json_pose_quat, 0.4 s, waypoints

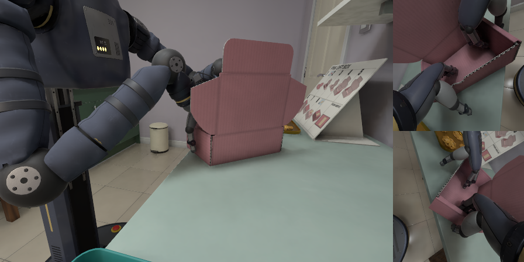R 396 -21 827, -5 -4 -100, 77 63 -7, 21, tips 15 24 124, 21 60 126, 3 60 126, -12 59 122, -27 57 109. L 458 120 825, -7 11 -99, -64 76 13, 96, tips 15 12 123, 21 -106 124, 4 -107 125, -12 -107 121, -28 -105 102. Base. Camera 496 -507 1011, -22 94 -27, 97 24 1
{"right": {"position": [0.396, -0.021, 0.827], "rotation": [0.013, -0.428, -0.903, 0.030], "gripper": 0.021, "thumb": [0.015, 0.024, 0.124], "index": [0.021, 0.060, 0.126], "middle": [0.003, 0.060, 0.126], "ring": [-0.012, 0.059, 0.122], "little": [-0.027, 0.057, 0.109]}, "left": {"position": [0.458, 0.120, 0.825], "rotation": [0.015, 0.341, -0.938, -0.063], "gripper": 0.096, "thumb": [0.015, 0.012, 0.123], "index": [0.021, -0.106, 0.124], "middle": [0.004, -0.107, 0.125], "ring": [-0.012, -0.107, 0.121], "little": [-0.028, -0.105, 0.102]}, "base": [0.000, 0.000, 0.000]}

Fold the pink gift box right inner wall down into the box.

{"right": {"position": [0.396, -0.022, 0.826], "rotation": [0.014, -0.428, -0.903, 0.031], "gripper": 0.000, "thumb": [0.020, 0.062, 0.110], "index": [0.020, 0.041, 0.117], "middle": [0.004, 0.050, 0.121], "ring": [-0.012, 0.052, 0.120], "little": [-0.027, 0.058, 0.109]}, "left": {"position": [0.454, 0.122, 0.815], "rotation": [0.028, 0.337, -0.937, -0.080], "middle": [0.006, -0.105, 0.126], "little": [-0.028, -0.104, 0.103]}}
